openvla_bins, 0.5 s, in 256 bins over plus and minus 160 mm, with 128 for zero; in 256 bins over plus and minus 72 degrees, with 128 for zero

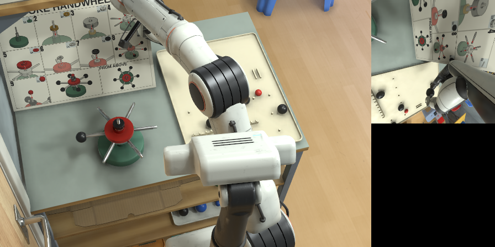R -6 -210 1661, 77 43 47, -44 -18 88, 13, tips 21 42 176, 22 88 177, 10 64 89, -14 61 80, -31 60 72. Base. Camera 2333, 3 -54 -84

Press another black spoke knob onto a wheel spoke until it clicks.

53 160 102 92 79 104 0 128 128 128 128 128 128 128 128 128 128 128 128 128 128 128 128 128 128
